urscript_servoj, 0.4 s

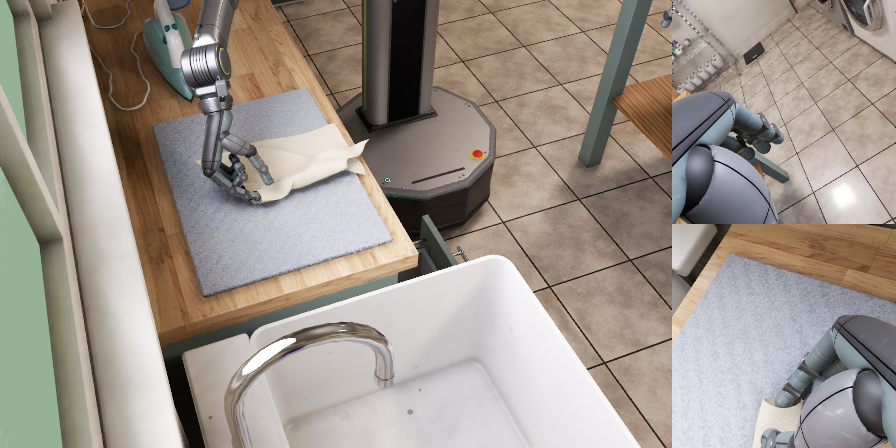R joints 26 47 48 57 -55 68, 719 -670 903, 48 59 -64, 26 -80 -54, 9, tips 18 36 148, 18 74 150, 8 52 88, -12 48 78, -25 47 71. L joints 32 13 97 9 -91 10, 729 265 1006, 0 0 -100, -100 0 0, 114, tips 18 13 147, 25 -124 148, 5 -124 149, -15 -125 145, -33 -123 122. Torso joints 869. Camera 1721 -848 1879, -64 21 -73, 34 94 -3
servoj([0.4589, 0.8217, 0.8397, 1.0014, -0.9534, 1.1931]) # right
rq_move(234) # right
set_thumb([0.018, 0.036, 0.148]) # right
set_index([0.018, 0.074, 0.150]) # right
set_middle([0.008, 0.052, 0.088]) # right
set_ring([-0.012, 0.048, 0.078]) # right
set_little([-0.025, 0.047, 0.071]) # right
servoj([0.5636, 0.2267, 1.6876, 0.1646, -1.5824, 0.1782]) # left
rq_move(0) # left
set_thumb([0.018, 0.013, 0.147]) # left
set_index([0.025, -0.124, 0.148]) # left
set_middle([0.005, -0.124, 0.149]) # left
set_ring([-0.015, -0.125, 0.145]) # left
set_little([-0.033, -0.123, 0.122]) # left
set_torso([0.869])

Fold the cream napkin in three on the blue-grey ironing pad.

servoj([0.4449, 0.8183, 0.8615, 0.9948, -0.9524, 1.2081]) # right
rq_move(255) # right
set_thumb([0.018, 0.041, 0.148]) # right
set_index([0.020, 0.066, 0.150]) # right
